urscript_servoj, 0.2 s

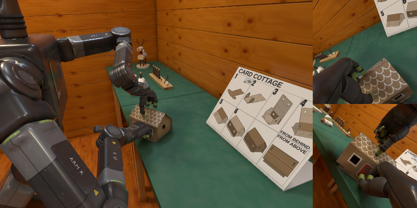R joints 31 36 -82 126 -23 -54 66, 338 19 11, 38 28 -88, 71 52 47, 0, tips 35 63 110, 21 42 62, 6 40 64, -10 38 59, -22 37 55. L joints 96 20 -110 124 56 -101 136, 386 75 108, 4 2 -100, -86 -50 -4, 31, tips 15 -15 125, 15 -79 125, 6 -44 74, -10 -40 66, -21 -39 60. Torso joints 295. Base. Camera 197 -636 503, 27 86 -44, 95 -32 -4
servoj([0.5449, 0.6359, -1.4316, 2.1994, -0.3932, -0.9466, 1.1519]) # right
rq_move(255) # right
set_thumb([0.035, 0.063, 0.110]) # right
set_index([0.021, 0.042, 0.062]) # right
set_middle([0.006, 0.040, 0.064]) # right
set_ring([-0.010, 0.038, 0.059]) # right
set_little([-0.022, 0.037, 0.055]) # right
servoj([1.6826, 0.3436, -1.9117, 2.1647, 0.9724, -1.7712, 2.3786]) # left
rq_move(172) # left
set_thumb([0.015, -0.015, 0.125]) # left
set_index([0.015, -0.079, 0.125]) # left
set_middle([0.006, -0.044, 0.074]) # left
set_ring([-0.010, -0.040, 0.066]) # left
set_little([-0.021, -0.039, 0.060]) # left
set_torso([0.295])
set_base([0.000, 0.000, 0.0000])

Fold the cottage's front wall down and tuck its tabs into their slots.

servoj([0.5580, 0.6148, -1.4238, 2.1696, -0.3769, -0.9359, 1.1476]) # right
set_thumb([0.034, 0.066, 0.107]) # right
set_index([0.021, 0.041, 0.063]) # right
set_middle([0.006, 0.041, 0.065]) # right
set_ring([-0.010, 0.038, 0.058]) # right
servoj([1.6784, 0.3426, -1.9156, 2.1637, 0.9697, -1.7687, 2.3807]) # left
rq_move(173) # left
set_thumb([0.015, -0.014, 0.124]) # left
set_index([0.015, -0.078, 0.125]) # left
set_middle([0.006, -0.044, 0.073]) # left
set_ring([-0.010, -0.040, 0.065]) # left
set_little([-0.021, -0.039, 0.059]) # left
